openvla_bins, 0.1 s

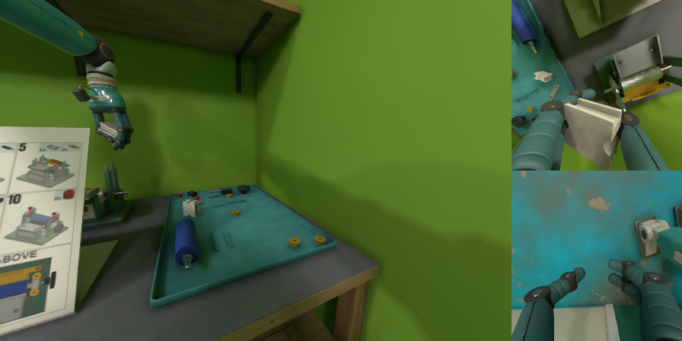R 99 777 -323, 0 98 19, -41 -17 90, 33, tips 0 -26 146, 12 24 147, -12 24 147. L -405 -76 488, 3 98 20, -100 2 2, 0, tips 0 -16 128, 12 -10 147, -12 -10 147. Base. Head 46 11. Camera 1048, 0 -98 -19

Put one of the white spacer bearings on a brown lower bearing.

128 128 128 128 128 128 67 128 128 128 128 128 128 128 128 128 139 129 129 128 133 129 1 128 128 128 128 128 128 128 128 128 128 128 128 128 128
